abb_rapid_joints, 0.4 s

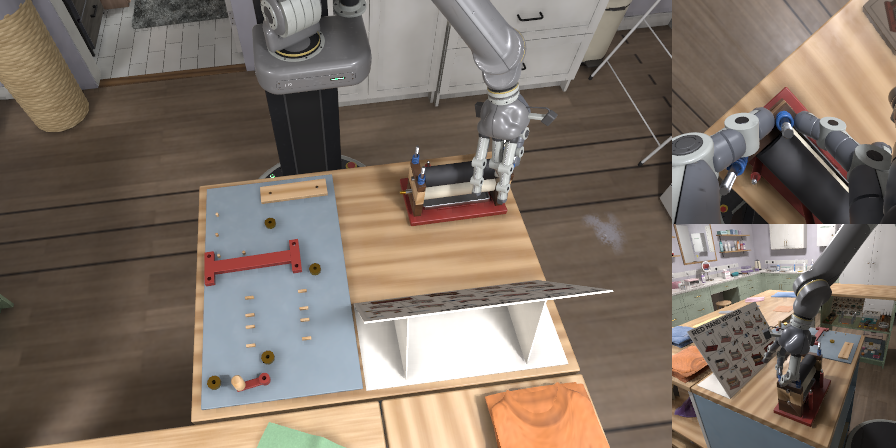R joints -28 28 24 108 -37 33 107, 480 439 158, 26 22 -94, 71 -71 3, 17, tips 0 -21 175, 30 99 175, 0 19 177, -30 98 175. Torso joints 806. Base. Camera 1158 -5 1055, -54 4 -84, 13 99 -4
MoveAbsJ [-27.5,27.5,24.1,108.5,-37.1,33.2,106.7], vmax, fine, tool0;
g_MoveTo 17.3;
Set_thumb [0.0,-21.2,174.8];
Set_index [30.3,98.9,175.0];
Set_middle [0.0,19.4,176.8];
Set_ring [-30.3,98.3,175.2];
Set_torso [806.1];
Set_base [0.0,0.0,0.0];

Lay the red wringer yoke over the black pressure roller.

g_MoveTo 24.9;
Set_thumb [0.0,-25.6,176.0];
Set_index [30.3,121.8,159.9];
Set_middle [0.0,22.4,177.8];
Set_ring [-30.3,121.5,159.0];
